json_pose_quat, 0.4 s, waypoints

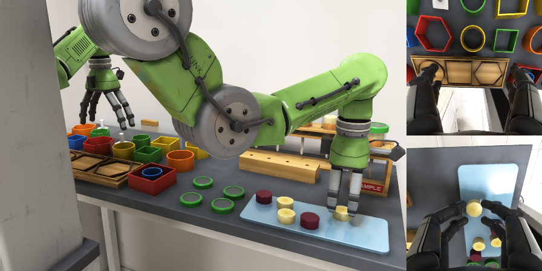R 358 -378 41, 0 0 -100, -100 1 0, 25, tips 18 -21 146, 18 20 146, -18 21 146, -18 -20 146. L 394 263 138, 0 0 -100, 0 -100 0, 126, tips 18 74 147, 18 -74 147, -18 -74 147, -18 74 147. Base. Camera -295 -391 387, 85 43 -31, 44 -90 -2
{"right": {"position": [0.358, -0.378, 0.041], "rotation": [0.000, -0.704, 0.710, 0.001], "gripper": 0.025, "thumb": [0.018, -0.021, 0.146], "index": [0.018, 0.020, 0.146], "middle": [-0.018, 0.021, 0.146], "ring": [-0.018, -0.020, 0.146]}, "left": {"position": [0.394, 0.263, 0.138], "rotation": [0.000, -1.000, 0.000, 0.001], "gripper": 0.126, "thumb": [0.018, 0.074, 0.147], "index": [0.018, -0.074, 0.147], "middle": [-0.018, -0.074, 0.147], "ring": [-0.018, 0.074, 0.147]}, "base": [0.000, 0.000, 0.000]}

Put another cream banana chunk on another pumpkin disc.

{"right": {"position": [0.358, -0.378, 0.029], "rotation": [0.001, -0.707, 0.708, 0.003], "gripper": 0.026, "thumb": [0.018, -0.021, 0.147], "index": [0.018, 0.021, 0.147], "middle": [-0.018, 0.022, 0.146], "ring": [-0.018, -0.022, 0.147]}, "left": {"rotation": [0.000, -1.000, 0.000, 0.000]}}
